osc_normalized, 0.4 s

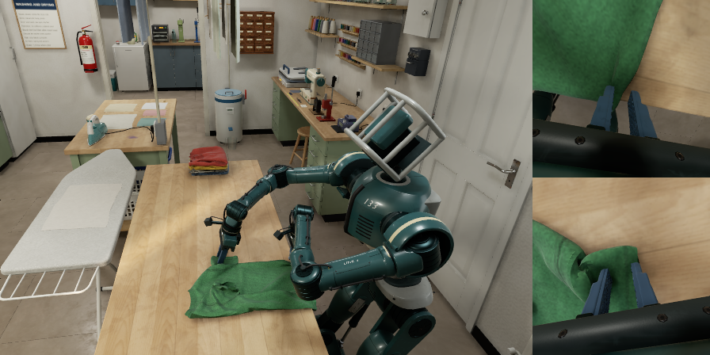R 562 -172 900, 31 0 -95, 1 -100 0, 28. L 296 -118 901, 10 -6 -99, 2 -100 6, 20. Base. Camera 604 912 1790, -17 -87 -46, -98 18 2

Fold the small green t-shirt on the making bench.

[0.012, 0.001, -0.031, 0.000, 0.000, 0.000, 0.50, 0.005, 0.000, -0.026, 0.000, 0.000, 0.000, 0.63, 0.000, 0.000, 0.000]
